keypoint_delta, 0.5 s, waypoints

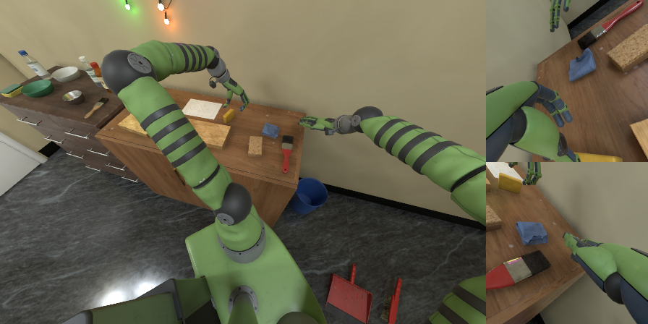R 318 544 484, -1 100 4, -27 -4 96, 31, tips 63 122 85, 27 162 112, 4 173 119. L -52 528 714, -12 98 14, -99 -12 5, 74, tips 15 4 144, 24 -85 144, 6 -85 144. Camera 1412, 0 82 57, 100 0 0

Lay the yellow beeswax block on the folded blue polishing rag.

R500500500499500504502500496i500500500m500500500 L473499516536518500530491429t500500500i500500500m500500500
